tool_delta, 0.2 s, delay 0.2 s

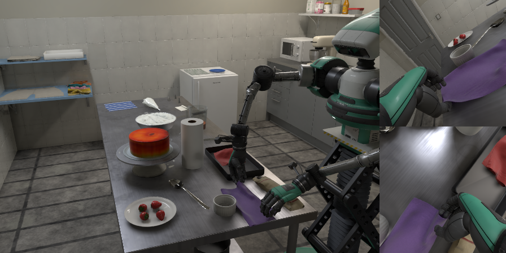R 205 710 1272, 20 77 -61, -25 64 72, 26, tips 15 26 124, 21 67 125, 4 67 125, -12 68 122, -28 70 109. L 289 727 1065, -38 92 -5, 86 38 34, 37, tips 15 -21 124, 21 -73 125, 4 -73 125, -13 -73 121, -28 -75 109. Base. Camera 1594, 0 34 94, 100 1 0

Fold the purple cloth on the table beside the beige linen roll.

R497503486500500500499t500500501i500500500m501500500r500500500l500501500 L498498492500500500501t500500500i499499499m500500500r500500500l500500500
